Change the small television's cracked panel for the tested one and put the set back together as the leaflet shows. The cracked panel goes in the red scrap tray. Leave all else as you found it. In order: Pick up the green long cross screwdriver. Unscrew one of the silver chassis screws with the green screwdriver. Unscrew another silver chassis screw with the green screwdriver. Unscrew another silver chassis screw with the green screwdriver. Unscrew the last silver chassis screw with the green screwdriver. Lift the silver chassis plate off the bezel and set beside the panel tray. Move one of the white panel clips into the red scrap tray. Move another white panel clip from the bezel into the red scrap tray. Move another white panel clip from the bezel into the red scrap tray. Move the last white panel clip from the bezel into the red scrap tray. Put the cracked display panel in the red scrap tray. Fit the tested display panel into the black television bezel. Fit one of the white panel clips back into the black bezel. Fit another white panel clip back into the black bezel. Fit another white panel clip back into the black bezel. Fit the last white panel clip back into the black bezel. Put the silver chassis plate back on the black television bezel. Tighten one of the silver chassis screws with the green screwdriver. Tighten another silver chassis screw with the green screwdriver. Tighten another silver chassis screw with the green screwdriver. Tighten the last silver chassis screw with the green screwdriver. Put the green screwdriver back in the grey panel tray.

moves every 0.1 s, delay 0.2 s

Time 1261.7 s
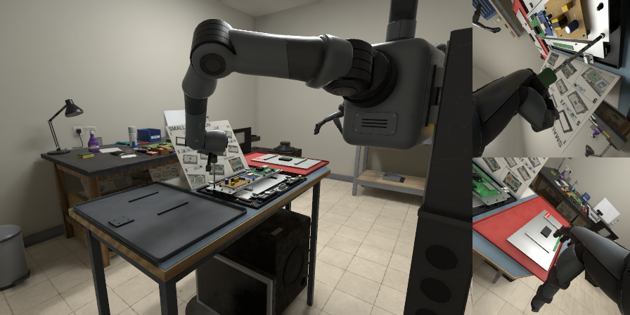C512 R624543594499600500417499556096t517474616i531621614m506622615r480622611e692459516 L464545505430517569429481432000t523465594i525456567m506461565r487463559e487471392

L507502503499517500500
L507502502500517499500
L507502502500516499500
L505502500500511500500
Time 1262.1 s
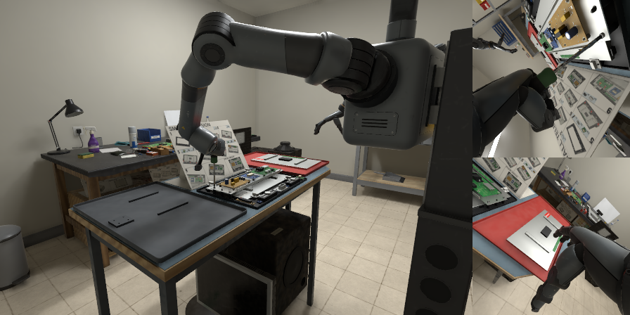C512 R624543594499600500417499556096t517474616i531621614m506622615r480622611e692459516 L467546508449518584414480453000t523465594i525456567m506461565r487463559e487466399

hold
hold
hold
L503502500500507499500
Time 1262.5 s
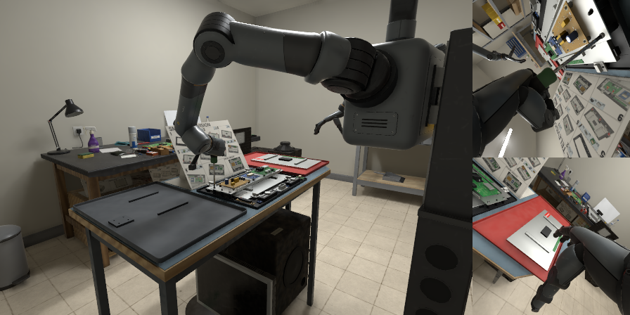C512 R624543594499600500417499556096t517474616i531621614m506622615r480622611e692459516 L469546509461518590409480464000t523465594i525456567m506461565r487463559e488464403

L506502501500515499500
L508502501500517500500
L508502500500517500500
L508502499500518500500
